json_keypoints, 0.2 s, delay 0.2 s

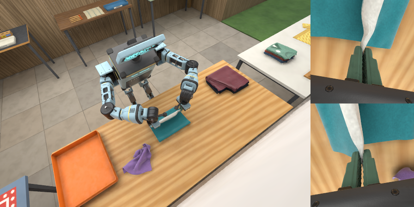R 576 -132 913, -13 0 -99, 99 0 -13, 6. L 577 125 913, -12 0 -99, -99 0 12, 3. Base. Camera 1020 -300 1874, -52 24 -82, 52 85 -8
{"right": {"points": [591.3, -132.6, 1031.6, 563.5, -132.2, 914.1, 588.8, -132.1, 910.9]}, "left": {"points": [591.5, 125.0, 1032.4, 564.9, 124.6, 914.8, 588.2, 124.5, 911.8]}, "base": [0.0, 0.0, 0.000]}

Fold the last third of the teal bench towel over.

{"right": {"points": [635.7, -131.8, 993.7, 602.2, -131.8, 877.7, 628.7, -131.7, 873.1]}, "left": {"points": [638.0, 126.9, 994.8, 606.9, 126.9, 878.5, 626.9, 126.8, 874.9]}, "base": [0.1, 0.0, 0.000]}
